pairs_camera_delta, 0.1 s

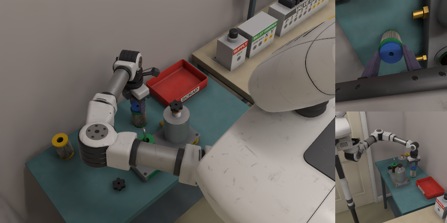R -110 -22 1293, 4 63 78, 65 57 -50, 47. Base. Camera 1091, -4 -63 -78

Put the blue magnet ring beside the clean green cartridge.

position x=+0 y=+0 z=+0 rotation rx=+0.0 ry=+0.0 rz=+0.0 grip=+31
